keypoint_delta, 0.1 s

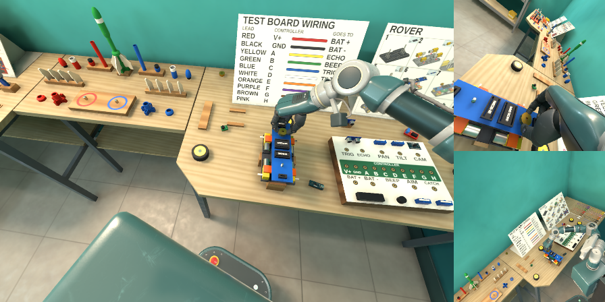R 166 469 361, 1 100 -1, -95 1 31, 9, tips 14 30 124, 15 64 125, 6 44 68, -10 40 60, -21 40 55. Base. Head 28 58. Camera 1348, 0 85 52, 100 0 0

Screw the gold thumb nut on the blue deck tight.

R499499499488500499512499505t503518494i503481493m500500498r500500498l500500498 B500500500
